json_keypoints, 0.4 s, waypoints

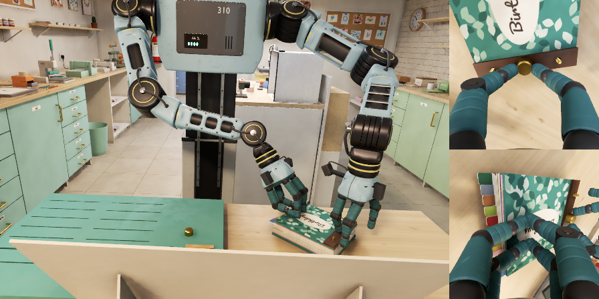R 385 240 46, 39 51 -77, 47 61 64, 0, tips 18 0 127, 19 7 132, -19 8 133, -19 1 128. L 480 338 63, 0 0 -100, -62 79 0, 15, tips 19 16 133, 19 -15 133, -19 -56 131, -19 56 131. Base. Camera 1062 40 441, -94 2 -33, 0 100 4
{"right": {"points": [337.7, 179.1, 138.5, 380.0, 233.6, 39.8, 389.3, 245.8, 52.6], "thumb": [18.2, -0.2, 127.0], "index": [18.6, 7.3, 132.4], "middle": [-18.6, 8.4, 132.9], "ring": [-18.6, 0.7, 127.8]}, "left": {"points": [479.5, 337.7, 182.8, 468.9, 351.5, 62.8, 490.4, 324.3, 62.8], "thumb": [19.3, 15.9, 133.0], "index": [18.6, -14.9, 132.6], "middle": [-18.6, -56.0, 131.2], "ring": [-18.6, 55.6, 131.1]}, "base": [0.0, 0.0, 0.000]}

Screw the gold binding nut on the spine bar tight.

{"right": {"points": [338.4, 178.8, 136.6, 380.5, 233.0, 37.7, 390.0, 245.4, 50.5], "thumb": [18.4, 16.0, 117.2], "index": [18.6, -29.1, 105.2], "middle": [-18.6, -29.3, 104.6], "ring": [-18.6, 27.8, 107.6]}, "left": {"points": [484.1, 327.6, 180.2, 483.6, 338.0, 60.2, 484.6, 317.2, 60.2], "thumb": [19.3, 13.8, 132.6], "index": [18.6, -10.5, 131.6], "middle": [-18.6, -56.0, 131.5], "ring": [-18.6, 55.1, 131.2]}, "base": [0.1, 0.1, 0.000]}
